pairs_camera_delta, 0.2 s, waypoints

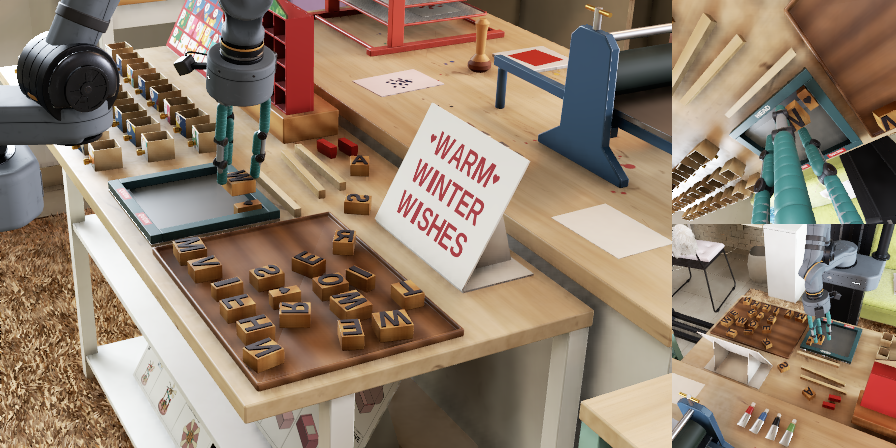R -158 -90 1753, -10 80 60, 44 57 -69, 47. Base. Camera 766, 1 -90 -44

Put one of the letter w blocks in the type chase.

position x=+1 y=+7 z=+2 rotation rx=+0.4 ry=-0.2 rz=+0.4 grip=-5
